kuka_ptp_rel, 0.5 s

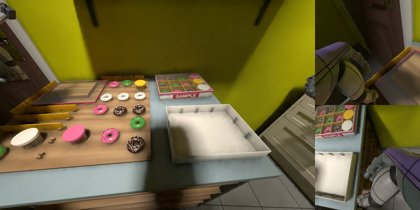R joints 140 84 -73 75 -62 111 -149, 411 -440 181, -41 68 -61, 81 -3 -59, 39, tips 15 20 124, 21 74 125, 4 74 125, -12 75 122. L joints 139 62 -78 84 54 -105 89, 600 462 159, 17 -4 -98, -26 -97 0, 39, tips 15 -20 125, 21 -74 125, 4 -74 126, -12 -75 122. Torso joints 231. Base. Camera 221 -6 320, 76 -5 -65, -7 -100 0

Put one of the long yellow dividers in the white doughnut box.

L: PTP_REL {A1 -4.75, A2 -3.10, A3 -0.88, A4 -10.60, A5 -3.77, A6 5.70, A7 3.00}
L: GRIP(21.5)
L: SET_thumb({thumb_x 0.9, thumb_y -15.3, thumb_z -3.2})
L: SET_index({index_x 0.0, index_y 8.1, index_z -1.0})
L: SET_middle({middle_x 0.0, middle_y 5.6, middle_z -0.8})
L: SET_ring({ring_x 0.0, ring_y 5.8, ring_z 0.0})
